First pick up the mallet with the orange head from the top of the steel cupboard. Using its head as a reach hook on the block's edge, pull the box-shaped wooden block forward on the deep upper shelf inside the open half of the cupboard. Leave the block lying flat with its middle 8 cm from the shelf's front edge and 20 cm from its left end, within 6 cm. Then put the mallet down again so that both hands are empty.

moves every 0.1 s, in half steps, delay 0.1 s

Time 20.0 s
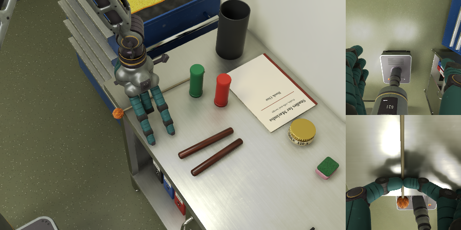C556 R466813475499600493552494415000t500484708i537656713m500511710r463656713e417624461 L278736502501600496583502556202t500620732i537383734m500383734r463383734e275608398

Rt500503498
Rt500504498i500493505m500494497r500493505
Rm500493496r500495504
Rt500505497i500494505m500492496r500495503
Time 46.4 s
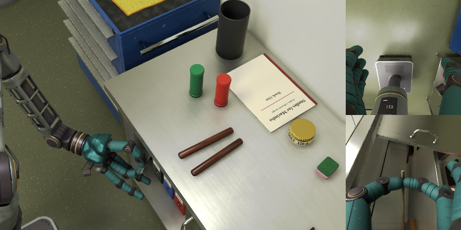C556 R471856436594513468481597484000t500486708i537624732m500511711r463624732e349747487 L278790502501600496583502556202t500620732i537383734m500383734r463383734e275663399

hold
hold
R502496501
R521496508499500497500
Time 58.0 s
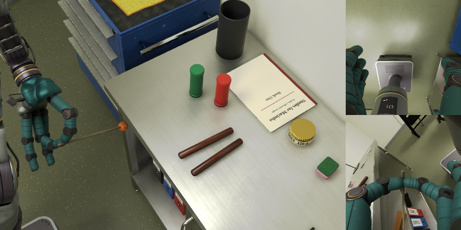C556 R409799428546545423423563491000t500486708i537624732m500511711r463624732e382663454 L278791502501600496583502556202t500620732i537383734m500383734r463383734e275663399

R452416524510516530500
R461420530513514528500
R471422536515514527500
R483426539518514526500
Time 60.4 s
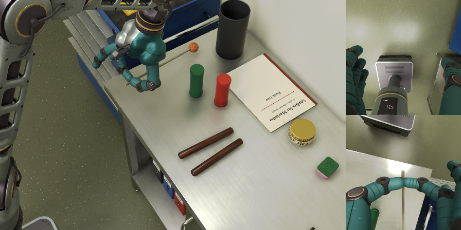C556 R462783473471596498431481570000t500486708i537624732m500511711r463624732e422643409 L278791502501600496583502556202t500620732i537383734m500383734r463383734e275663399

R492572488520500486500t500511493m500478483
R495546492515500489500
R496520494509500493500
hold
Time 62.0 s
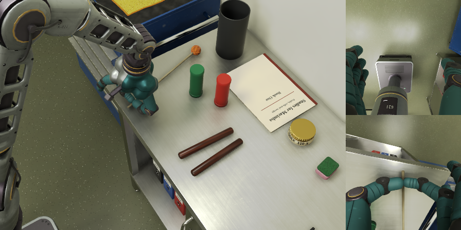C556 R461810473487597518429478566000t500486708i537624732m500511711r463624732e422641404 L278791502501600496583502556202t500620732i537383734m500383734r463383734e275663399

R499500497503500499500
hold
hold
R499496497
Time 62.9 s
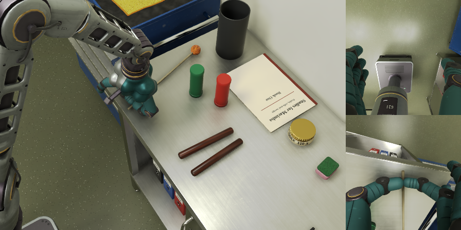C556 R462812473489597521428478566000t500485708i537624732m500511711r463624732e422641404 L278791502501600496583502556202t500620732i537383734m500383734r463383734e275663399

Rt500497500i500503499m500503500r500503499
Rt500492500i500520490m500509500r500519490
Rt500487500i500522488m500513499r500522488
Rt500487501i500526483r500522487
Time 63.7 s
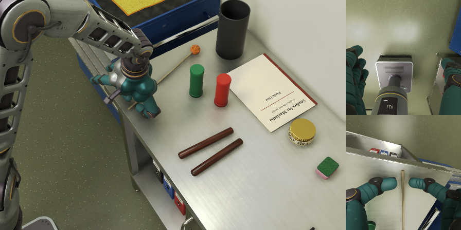C556 R461812473489597521428478566028t500469707i537660710m500526710r463657712e422641404 L278791502501600496583502556202t500620732i537383734m500383734r463383734e275663399

Ri500503497r500505496
R500496496
R500488496t500499502i500501499
R500478496
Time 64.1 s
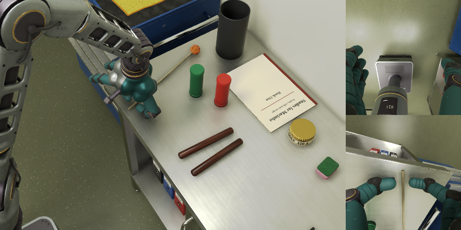C556 R462812473489597521428478566030t500467707i537663707m500526710r463664707e422641404 L278791502501600496583502556202t500620732i537383734m500383734r463383734e275663399

R499456497t500503500
R497436497t500505499
R493422491
R486416486
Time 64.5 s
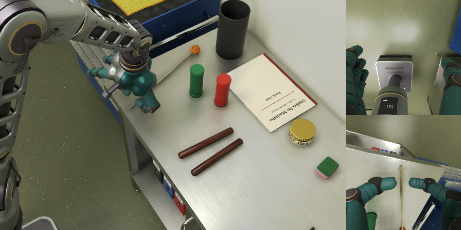C556 R461803473489597521428478565029t500469708i537664706m500526710r463664707e422639395 L278791502501600496583502556202t500620732i537383734m500383734r463383734e275663399

R473414481
R464416476
R463432473
R468450477
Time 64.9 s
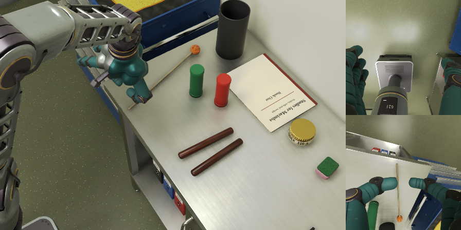C556 R456786469490597522428478565026t500471708i537664706m500526710r463664707e422636373 L278791502501600496583502556202t500620732i537383734m500383734r463383734e275663399

R481474488
hold
hold
hold
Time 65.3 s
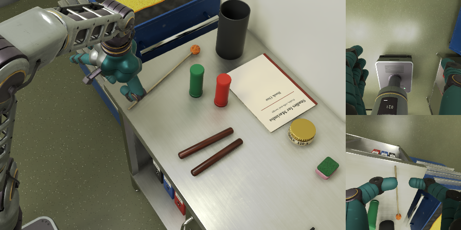C556 R452779467489597521428478566026t500471708i537664706m500526710r463664707e420636366 L278791502501600496583502556202t500620732i537383734m500383734r463383734e275663399

hold
hold
R497496497
hold
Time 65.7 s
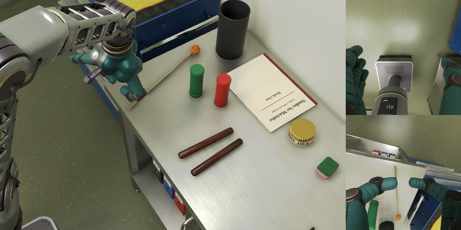C556 R452779467489597521428477565026t500471708i537664706m500526710r463664707e421636366 L278791502501600496583502556202t500620732i537383734m500383734r463383734e275663399

hold
hold
hold
hold
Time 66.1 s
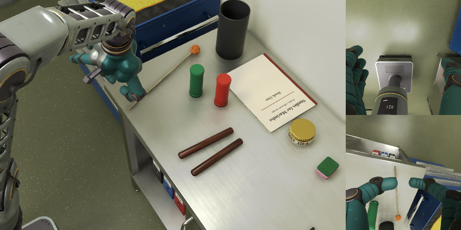C556 R452779467489597521428478565026t500471708i537664706m500526710r463664707e421636366 L278791502501600496583502556202t500620732i537383734m500383734r463383734e275663399

R499496497
hold
hold
hold
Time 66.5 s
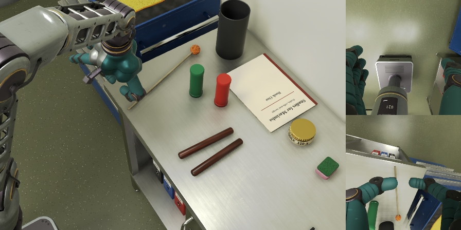C556 R452779467489597521428478566026t500471708i537664706m500526710r463664707e421636366 L278791502501600496583502556202t500620732i537383734m500383734r463383734e275663399

done
